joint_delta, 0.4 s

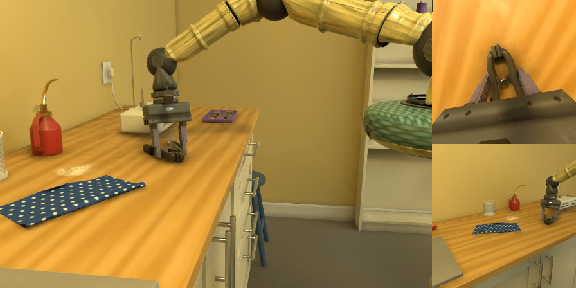R joints 31 69 35 66 -28 62 -122, 640 -122 15, -12 17 -98, 83 56 0, 58. Torso joints 762. Camera 355 918 293, 16 -96 -23, -99 -16 0

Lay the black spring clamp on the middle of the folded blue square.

R501494502500502506499489
